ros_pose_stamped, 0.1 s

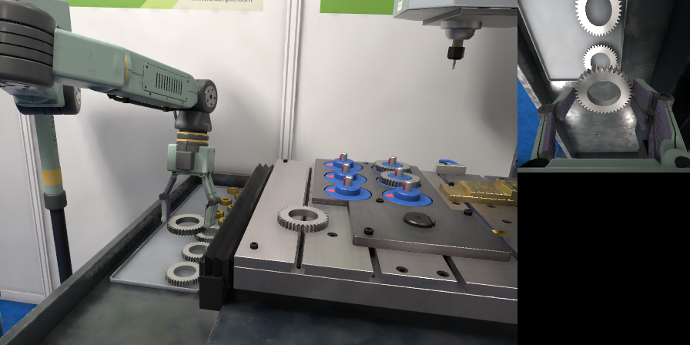R 528 -31 780, 0 -24 -97, 100 -2 1, 81. Base. Camera 774 -747 1111, -14 95 -29, 99 16 4
pose: {position: {x: 0.5280, y: -0.0313, z: 0.7799}, orientation: {x: 0.711, y: 0.693, z: -0.083, w: 0.085}}
gripper: {position: 0.0809}
base: {forward: 0.0000, left: 0.0000, turn_left: 0.000}

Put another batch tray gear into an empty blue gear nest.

pose: {position: {x: 0.5442, y: -0.0317, z: 0.8339}, orientation: {x: 0.679, y: 0.723, z: -0.083, w: 0.090}}
gripper: {position: 0.0692}
base: {forward: 0.0001, left: 0.0000, turn_left: 0.000}
